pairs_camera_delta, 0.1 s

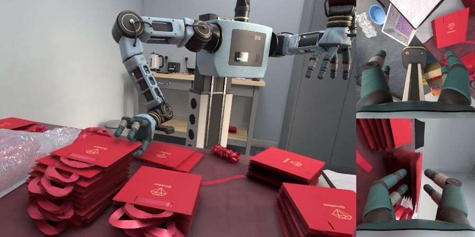R -137 65 615, -34 36 -87, 1 -92 -39, 34, tips 19 -25 131, 19 25 131, -19 25 131, -19 -25 131. L 456 -134 721, -6 97 25, -87 7 -48, 112, tips 19 66 131, 19 -66 131, -19 -66 131, -19 66 131. Camera 1057, 6 -97 -25

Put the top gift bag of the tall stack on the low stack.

R: position x=+0 y=+0 z=+0 rotation rx=+0.1 ry=+0.0 rz=-0.1 grip=-2 thumb thumb_x=+0 thumb_y=+3 thumb_z=+0 index index_x=+0 index_y=-2 index_z=+0 middle middle_x=+0 middle_y=-2 middle_z=+0 ring ring_x=+0 ring_y=+3 ring_z=+0 | L: rotation rx=-0.1 ry=+0.0 rz=+0.0
